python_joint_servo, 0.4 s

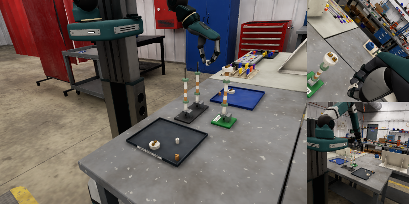R joints -89 43 103 -4 0, 60 600 297, 0 0 -100, 2 100 0, 6, tips 15 35 125, 22 56 125, 4 55 126. Torso joints 877. Base. Camera 772 835 473, -75 -52 -42, -54 84 -8
arm.servo_j([-1.547, 0.757, 1.804, -0.065, -0.003])
arm.gripper.move(0.006)
arm.move_thumb(0.015, 0.035, 0.125)
arm.move_index(0.022, 0.056, 0.125)
arm.move_middle(0.004, 0.055, 0.126)
torso.move(0.877)
base.move(0.000, 0.000, 0.000)

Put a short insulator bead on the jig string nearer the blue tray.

arm.servo_j([-1.551, 0.758, 1.801, -0.064, 0.000])
arm.gripper.move(0.000)
arm.move_thumb(0.015, 0.040, 0.123)
arm.move_index(0.021, 0.053, 0.124)
arm.move_middle(0.004, 0.053, 0.124)
base.move(0.078, 0.008, 0.211)
